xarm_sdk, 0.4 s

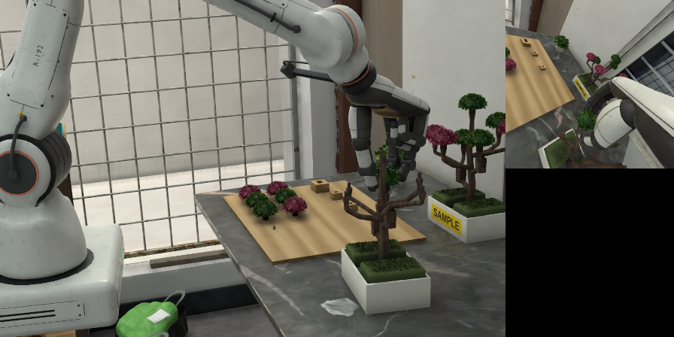R 663 3 181, 6 -3 -100, 82 58 4, 45, tips 21 31 177, 33 97 178, 9 98 178, -15 60 80, -31 59 72. Base. Camera 289 -1169 544, 11 96 -27, 99 -13 -6
arm.set_servo_cartesian([662.9, 2.7, 180.6, 178.0, 3.4, 125.1])
arm.set_gripper_position(283)
arm.move_thumb(20.6, 30.5, 176.6)
arm.move_index(33.4, 96.8, 177.9)
arm.move_middle(9.0, 97.5, 177.9)
arm.move_ring(-14.6, 60.3, 79.5)
arm.move_little(-30.9, 59.3, 72.1)
base.move(0.0, 0.0, 0.0)

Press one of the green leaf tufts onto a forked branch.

arm.set_servo_cartesian([663.5, 1.9, 171.0, 178.0, 3.4, 125.0])
arm.set_gripper_position(192)
arm.move_thumb(21.3, 46.5, 173.7)
arm.move_index(32.5, 90.1, 177.0)
arm.move_middle(8.8, 89.3, 175.1)
arm.move_ring(-14.9, 60.8, 79.1)
arm.move_little(-30.2, 59.2, 72.0)
